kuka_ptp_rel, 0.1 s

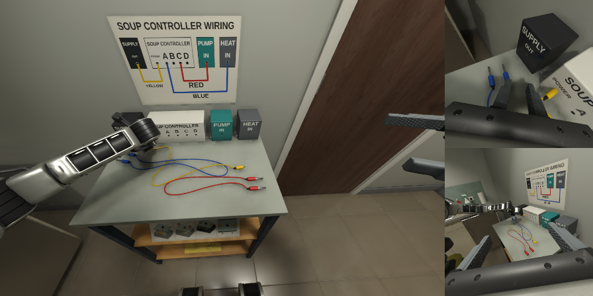R joints -13 38 59 125 -52 90 -41, 288 -312 1146, 48 87 -14, 88 -48 3, 110. L joints 55 39 -66 94 -164 96 93, 560 303 911, 50 54 -67, 74 -67 1, 30. Torso joints 430. Base. Camera 121 -4 1306, 71 -4 -70, -5 -100 0

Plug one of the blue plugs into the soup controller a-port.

L: PTP_REL {A1 1.31, A2 -1.54, A3 -1.59, A4 -2.98, A5 0.98, A6 1.79, A7 3.16}
